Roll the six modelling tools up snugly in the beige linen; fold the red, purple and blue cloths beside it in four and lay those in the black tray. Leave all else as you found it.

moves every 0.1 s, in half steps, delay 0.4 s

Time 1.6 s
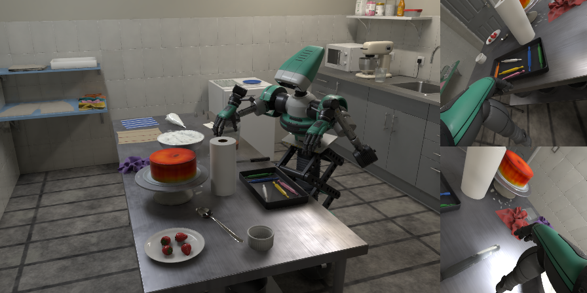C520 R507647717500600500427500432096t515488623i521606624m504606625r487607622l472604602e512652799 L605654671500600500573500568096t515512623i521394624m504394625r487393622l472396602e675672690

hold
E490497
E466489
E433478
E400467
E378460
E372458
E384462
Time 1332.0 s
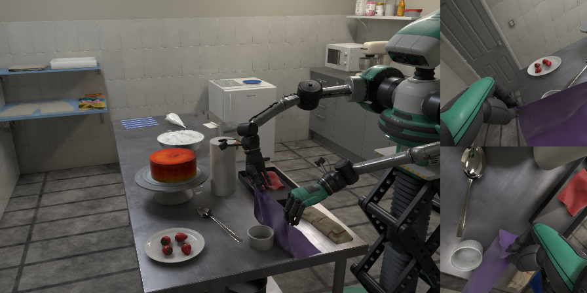C520 R534654563534563430493576565000t514542624i523549625m504549627r488547621l472549609e587582629 L551653511462593504587534537000t514460625i521451625m505452626r487453622l472451609e652577474

hold
hold
hold
hold
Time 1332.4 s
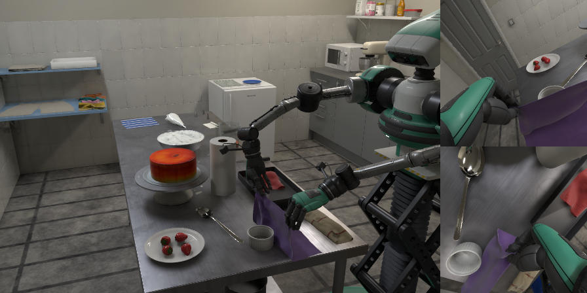C520 R535657563533563430493576565000t514542624i523549625m504549627r488547621l472549609e587584630 L552656512462592504587534537000t514460625i521451625m505452626r487453622l472451609e652578474

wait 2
R502500501 L504502501
R506500502 L508504502
R510502503 L514506502
R514504502 L520506504
R516506503 L523508505
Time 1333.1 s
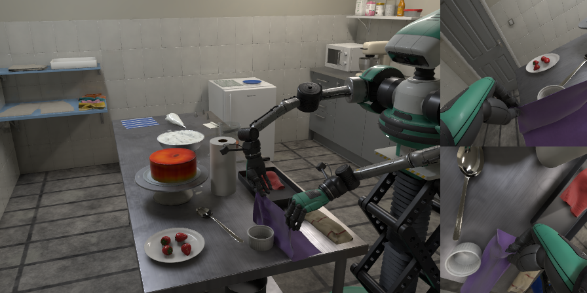C520 R535658563533563430493576565000t514542624i523549625m504549627r488547621l472549609e587584630 L553656512462592504587534537000t514460625i521451625m505452626r487453622l472451609e652579474

R518506504501500498500e500488515 L525512506
R520510504 L527516507
R519512506 L527518507
R521514507502500501500 L527518507e505504497
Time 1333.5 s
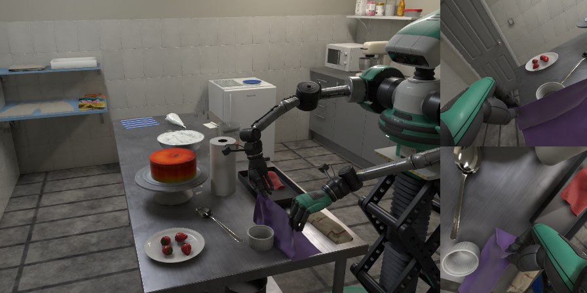C520 R538659564533563430493576565000t514542624i523549625m504549627r488547621l472549609e587583633 L556658513462592504587534537000t514460625i521451625m505452626r487453622l472451609e654580473

R520516509501500503500 L527518508
R518518508503498505500 L525518508498502499500
R519518506504498508500 L523520507496500499500
R520516504507496513500 L521520507494500500500e508518496
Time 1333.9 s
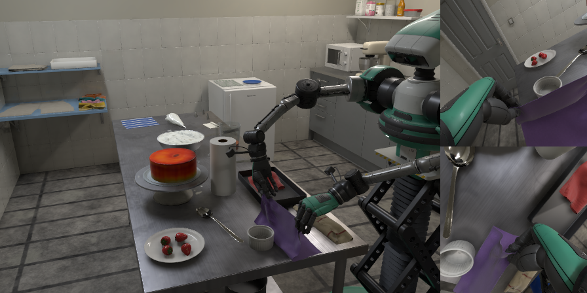C520 R542661565534563430494575565000t514542624i523549625m504549627r488547621l472549609e586581636 L562662514462593504587534537000t514460625i521451625m505452626r487453622l472451609e656582472

R522518503508496515500 L521520507494500500500e509528497
R520520502509496518500 L521522507494500500500e506526500
R520520504509496518500 L519524506494500500500
R518518504508496515500 L517524505494500500500
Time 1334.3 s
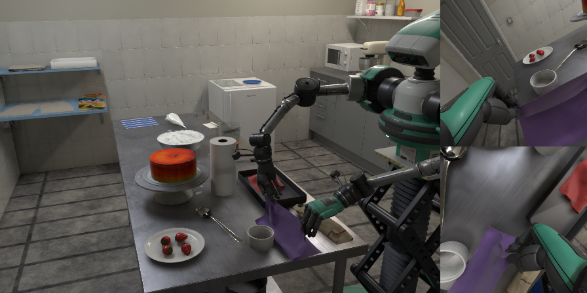C520 R546665566531567433489573567000t514542624i523549625m504549627r488547621l472549609e586580640 L567666516462593502587535536000t514460625i521451625m505452626r487453622l472451609e657584472

R515522505507498513500 L517528505494500500500
R514522502504498508500e500510506 L515528505
R512524502503498505500e500518506 L513528504
R510522503 L511526506
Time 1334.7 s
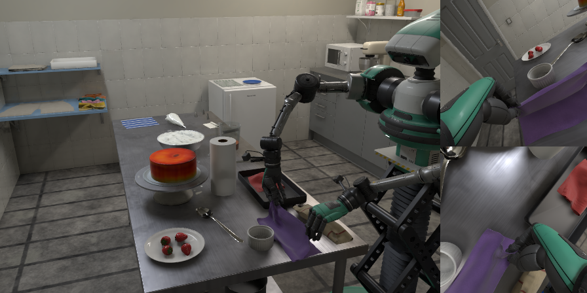C520 R550670567524574438478567571000t514542624i523549625m504549627r488547621l472549609e586576641 L571671517462593497587536534000t514460625i521451625m505452626r487453622l472451609e657589472

R508516502 L509520505
R508514502 L508514502
R504508501 L506508502
L504504501
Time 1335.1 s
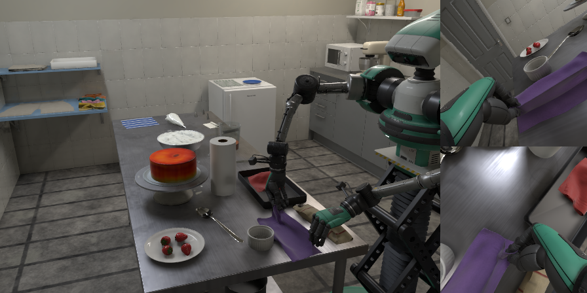C520 R552674567522577439474564572000t514542624i523549625m504549627r488547621l472549609e586579641 L573676518462593496587537533000t514460625i521451625m505452626r487453622l472451609e657592473

R500500500
hold
hold
R498502499500502500500 L498504499
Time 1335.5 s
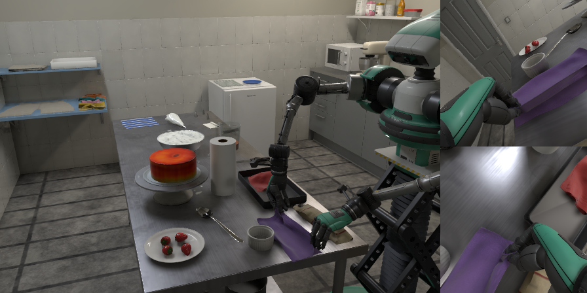C520 R553677568522577439474564572000t514542624i523549625m504549627r488547621l472549609e586580641 L575679518462592496587537533000t514460625i521451625m505452626r487453622l472451609e657594473

R499506497 L497508497498498499500
R497508497 L497510497
R497506497 L496510499
L496506499
hold
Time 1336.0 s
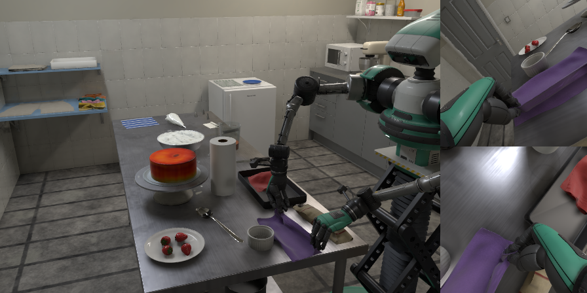C520 R552677567521577439475564572000t514542624i523549625m504549627r488547621l472549609e586580641 L574680518462593495587537534000t514460625i521451625m505452626r487453622l472451609e656594474

hold
hold
Rt503514494i497491496m500495496r500502501l500501500 L500500500t503483494i499508497m499503498r500498500l500498501
Rt502502498i498501500m499505499r499508501l499507501 Lt502497498i500496500m499492500r500492500l498492501
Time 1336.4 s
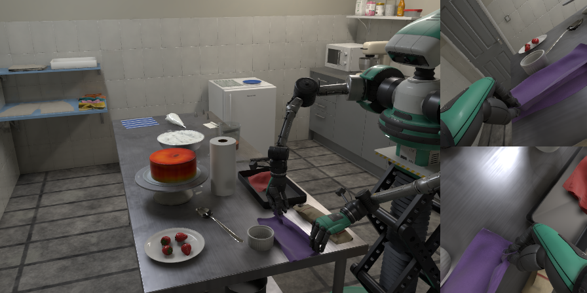C520 R552678567521577439475564572000t514542624i523549625m504549627r488547621l472549609e586581640 L574681518463593495587537534000t514460625i521451625m505452626r487453622l472451609e656595474

Rt502489500i499512500m500515499r499520502l499517501 Lt501513499i500484501m499482500r499482501l499482501
Rt502484501i499517500m500520501r500515500l500519500 Lt501519500i499482500m500479501r500480501l500480500
Rt501483501i499517499m501513499r501508499l501513499 Lt501519500i499480498m500487499r501487500
Rt500492501i499509500r501505499 Lt500510500i500488499m500491499r501491499l501492499
Rt500498500m500500499 Lr500494499l501495499
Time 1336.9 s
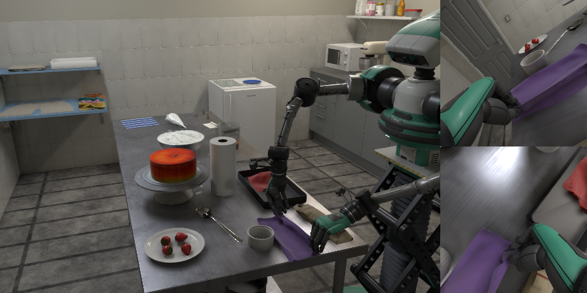C520 R552678567521577439475564572000t514540623i522553626m504555626r487555622l471557610e586581640 L574681518463593495587537534001t514462624i521446627m504444626r487445622l471442610e656595474

Ri500499500
Ri500499500
hold
L498500499
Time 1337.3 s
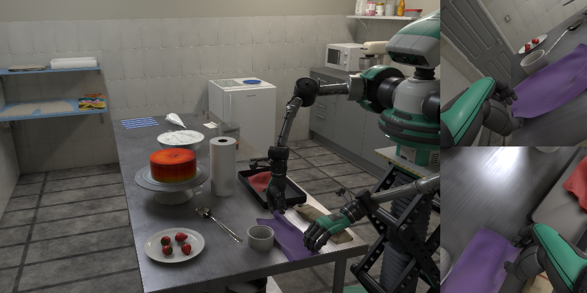C520 R552678567521577439475564572027t515526625i521568625m504568625r488567622l472570609e586581640 L574681518463593495587537534035t515478624i521428625m504428625r488429621l472427609e656595474

R500496500 L499500497499500502500
R499496502 L499500497
R499494502 L497500497
R499496502 L497500497
R497496501499500502500 L495498496
R499496504
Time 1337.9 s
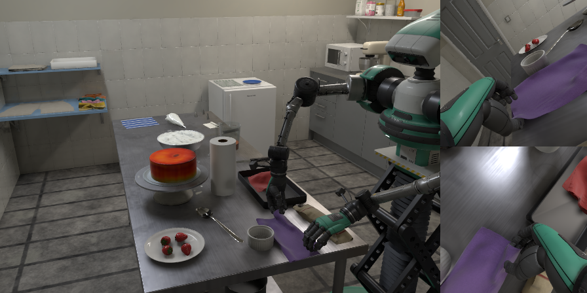C520 R552678567521577439475564572026t515526624i521567625m504567625r488568622l472570609e586581640 L573681517462592495586538534037t515479624i521427625m504427625r487427621l472425609e656595474

R498494506 L496498499
R498494506 L498496499e498496499
R498494508 L500494500502500501500e499492497
R499494510 L501494498
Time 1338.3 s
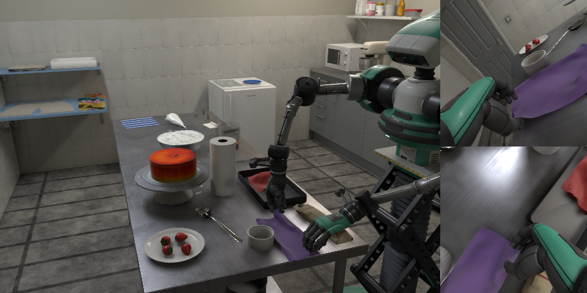C520 R552677568521577439475564572026t515526624i521567625m504567625r488568622l472570609e586580641 L573681517462592495586538534037t515479624i521427625m504427625r487427621l472425609e656595474

R498492512 L503494497
R498490514 L503490499
R500488515 L503488499
R499484516 L503484499
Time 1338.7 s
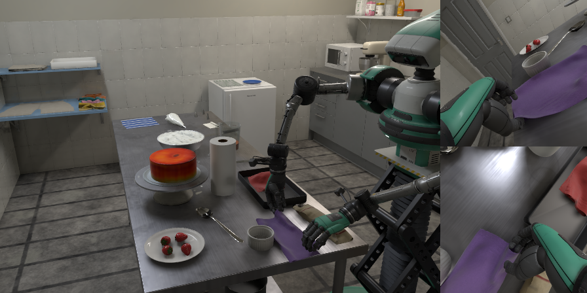C520 R551676570521577439475564572026t515526624i521567625m504567625r488568622l472570609e586579643 L572680516462592495586538534037t515479624i521427625m504427625r487427621l472425609e656594474

R498480520 L504482499
R498476520 L504476499
R500470521502498501500 L504474501
R503466522504492501500 L502472501
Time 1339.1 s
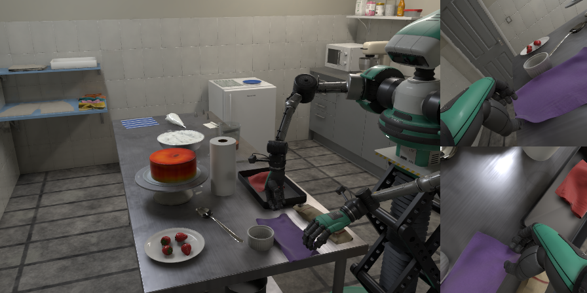C520 R551673572520577439475564572026t515526624i521567625m504567625r488568622l472570609e586578646 L573678516462592495586538534037t515479624i521427625m504427625r487427621l472425609e657593473

R506462521507488504500 L501472503e504482495
R507458517509484505500e504482520 L501474503e501482496
R508454515511480506500 L501476504
R512452516513476506500 L501480504
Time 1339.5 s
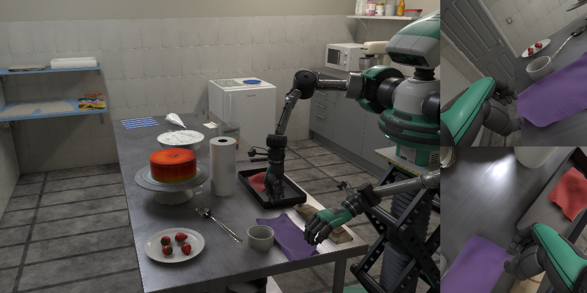C520 R551667577521578441473563573026t515526624i521567625m504567625r488568622l472570609e587574651 L574673516462592495586538534037t515479624i521427625m504427625r487427621l472425609e659591472

R512450514512474508500 L498476506
R514450515512474508500 L499476504
R512450514515476507500 L497478503
R511452512513478506500 L497478503
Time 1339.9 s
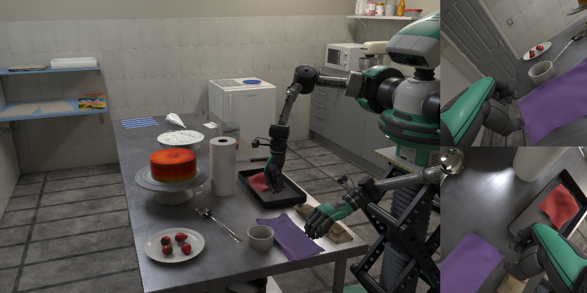C520 R553657581526583451458555572026t515526624i521567625m504567625r488568622l472570609e588569655 L574667517462592495586538534037t515479624i521427625m504427625r487427621l472425609e659588471

R509460511511480506500e508470502 L499480504
R510470509509482505500 L499484504
R506478506507488504500 L499490502
R503488503504494501500 L499494502
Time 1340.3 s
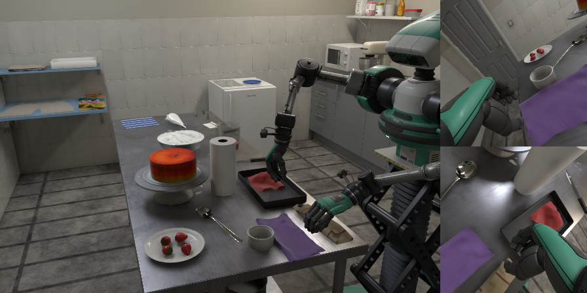C520 R555648584528588463444547569026t515526624i521567625m504567625r488568622l472570609e590562657 L573663518462592495586538534037t515479624i521427625m504427625r487427621l472425609e660586470

hold
hold
hold
R501498503499496502500 L500500500t500505500i500494500m500494500r500494500l500494500
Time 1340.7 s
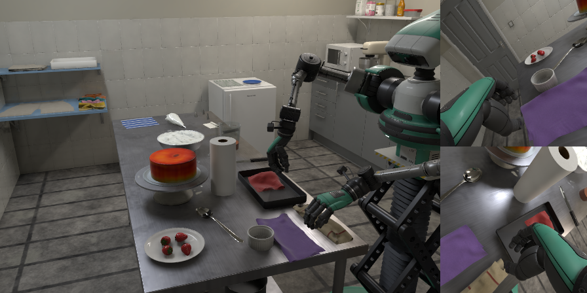C520 R557643586529591470437542565026t515526624i521567625m504567625r488568622l472570609e591558657 L573661518462592495586538534037t515479624i521427625m504427625r487427621l472425609e660585470

R503494503499492504500 L497500501t500511500i500489500m500489500r500489500l500490500
R506490506499486508500 L493502502497500501500t500516500i500485500m500485500r500485500l500485499
R508488509499482510500 L489504503t500512500i500489500r500489500
R508486509500476513500 L485506501497500501500
R510484509500472515500 L482506503496500501500e480498510
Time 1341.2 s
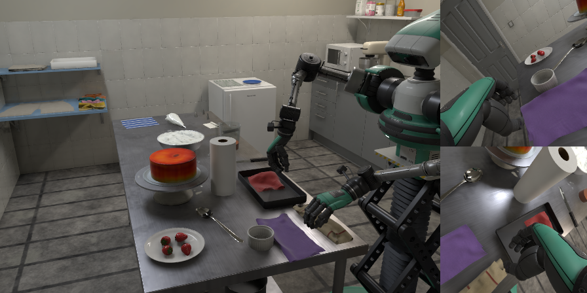C520 R557643586529591470435542564026t515526624i521567625m504567625r488568622l472570609e591558658 L573661518462592495586538534043t515482624i521424625m504424625r487424621l472421609e660585470

R512482510499470516500 L484506505
R513482511499470516500e514506542 L484506505496500501500
R513480512499470516500 L484508505
R512482514500470515500 L482506503497500501500
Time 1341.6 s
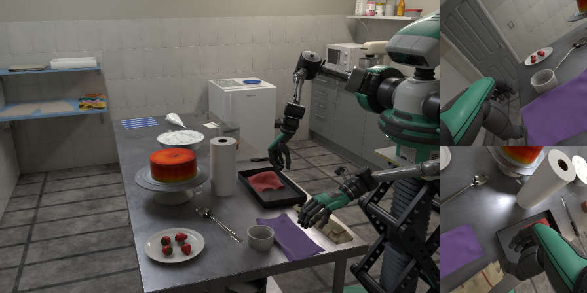C520 R558641588526593474424536553026t515526624i521567625m504567625r488568622l472570609e593556663 L570662519461592494586539533069t515495624i521411625m504411625r487411621l472409608e657585472

R513480512500470515500 L482506503497502501500
R513480512499470516500 L482506503496500501500
R513480512499470516500e522512545 L482508505496500501500
R513482512500470515500e521522547 L482506505
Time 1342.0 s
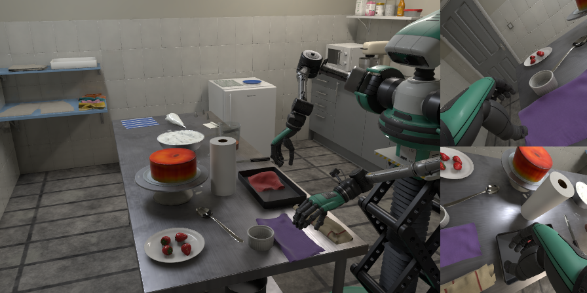C520 R560637591520596478410526535026t515526624i521567625m504567625r488568622l472570609e597557671 L566663520461592491586540532070t515496624i521411625m504411625r487410621l472409608e653586474

R513482512500470515500 L484506505497500501500
R512482514497470516500 L484506503496500501500
R512482514497470516500 L484508503
R513482512496470513500 L484510503
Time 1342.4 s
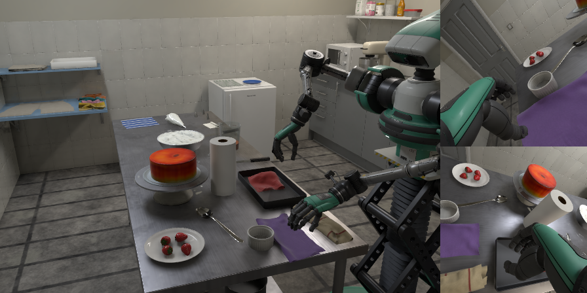C520 R563633593513597482402516514026t515526624i521567625m504567625r488568622l472570609e601559680 L562665520460591489586541531070t515496624i521411625m504411625r487410621l472409608e650587477

R512484510494470511500 L486516504498500499500
R510486509491470508500e537534543 L488520505
R508488509488470505500e539536542 L491524501497500501500
R506490506487470502500e538532537 L493526502e490510512
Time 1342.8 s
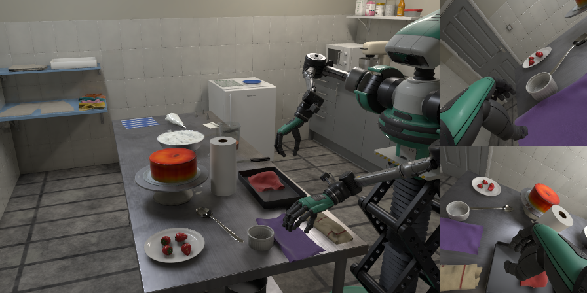C520 R565629596506598482400504492026t515526624i521567625m504567625r488568622l472570609e607563690 L559667521460591487586542530070t515496624i521411625m504411625r487410621l472409608e647589479

R505490504485470501500 L495526503e489510513
R505490504485470501500 L493524502
R505492504487474500500 L495524503
R503492503489478501500 L496520501
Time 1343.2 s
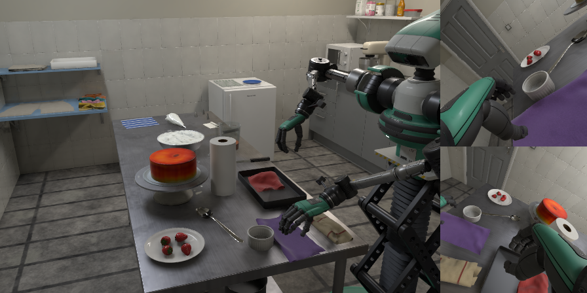C520 R567626598506597476406497467026t515526624i521567625m504567625r488568622l472570609e615569698 L556672522460591486586542529070t515496624i521411625m504411625r487410621l472409608e645592482

R502494501492484499500 L497516501
R500496500494490500500 L497510501
hold
R502500501500498500500
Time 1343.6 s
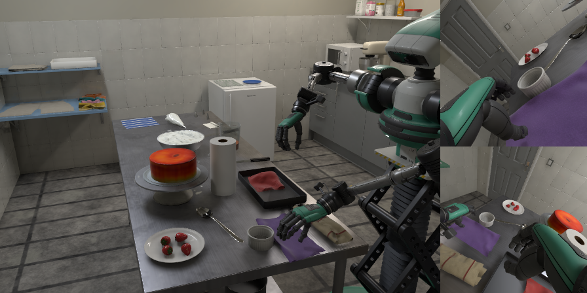C520 R568625598510595469413493452026t515526624i521567625m504567625r488568622l472570609e621573703 L555676522460590486586543529070t515496624i521411625m504411625r487410621l472409608e643595484

R502500501
hold
hold
hold
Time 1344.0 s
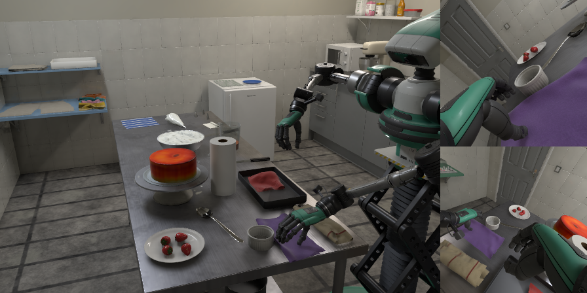C520 R568624598512594467416491447026t515526624i521567625m504567625r488568622l472570609e622573703 L555678522460590486586543529070t515496624i521411625m504411625r487410621l472409608e643596485

L500502500501498498500
hold
L500502500
hold
L502502501
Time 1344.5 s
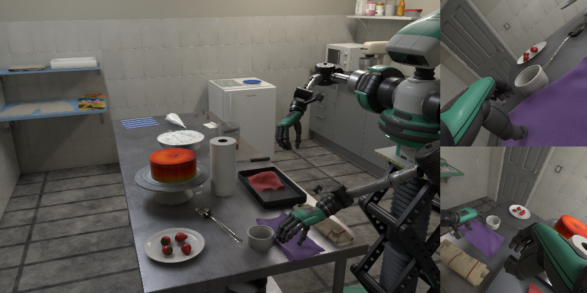C520 R568624598512594467416492446026t515526624i521567625m504567625r488568622l472570609e621573703 L555678522460591486586542530070t515496624i521411625m504411625r487410621l472409608e643596485

L502502501
L500502500
L501502496
L504504493
L508502488
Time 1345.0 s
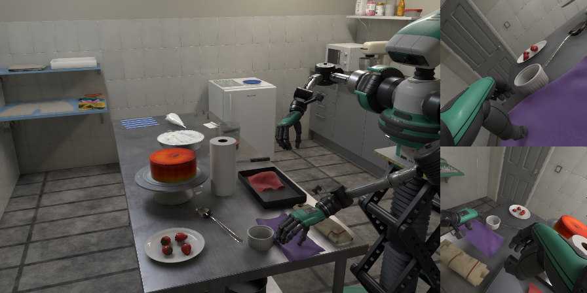C520 R568624598512594467416492446026t515526624i521567625m504567625r488568622l472570609e621573703 L555679522461591486586542530070t515496624i521411625m504411625r487410621l472409608e643596485

L511502485
L512502483
L512502483t499502500
L512502483
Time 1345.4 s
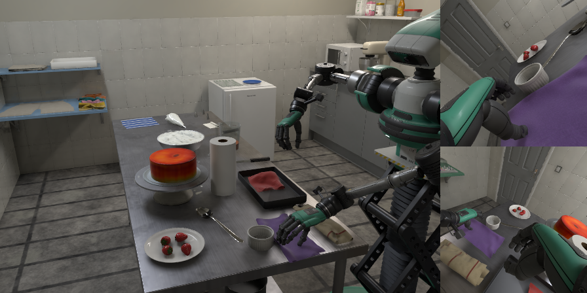C520 R568624598512594467416492446026t515526624i521567625m504567625r488568622l472570609e621573703 L556679521461591486586542530068t516494624i521411625m504411625r487410621l472409608e644596484

L512502483
L512502481t499503500
L512502483
L514502483
